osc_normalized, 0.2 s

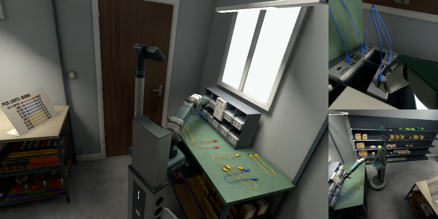R 887 238 228, 80 -33 -50, 41 91 4, 4, tips 15 32 124, 16 56 126, 7 45 63. Base. Camera -661 -653 918, 64 64 -41, 74 -67 10

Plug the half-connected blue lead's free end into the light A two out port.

[0.007, 0.000, 0.000, 0.000, 0.000, 0.000, 1.00, 0.000, 0.000, 0.000, 0.000, 0.000, 0.000, 0.000, 0.000, 0.000, 0.000, 0.000, 0.000]
